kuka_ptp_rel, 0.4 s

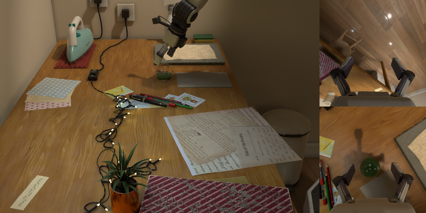R joints 118 64 71 -82 -29 -97, 442 -797 825, 11 -41 -91, -97 -24 0, 92. L joints 122 0 68 0 -54 0, 680 247 988, 0 0 -100, 0 100 0, 96. Torso joints 685. Camera 1439 154 1366, -63 -61 -48, -70 72 0

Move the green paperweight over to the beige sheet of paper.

R: PTP_REL {A1 -3.36, A2 -2.40, A3 1.76, A4 -2.49, A5 2.45, A6 6.44}
L: PTP_REL {A1 -0.10, A2 0.05, A3 -0.14, A4 -0.01, A5 -0.07, A6 -0.03}
